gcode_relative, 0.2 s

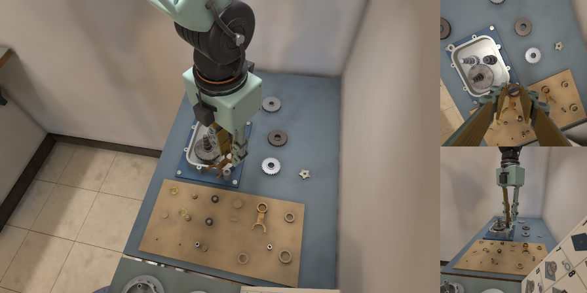R 550 -399 147, -1 0 -100, -53 -85 1, 32. Camera 213 -510 733, 50 20 -84, 23 -97 -10

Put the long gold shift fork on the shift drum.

G91 G1 X19.7 Y6.8 Z3.6 A0.1 B-0.2 C-7.1 S21.0
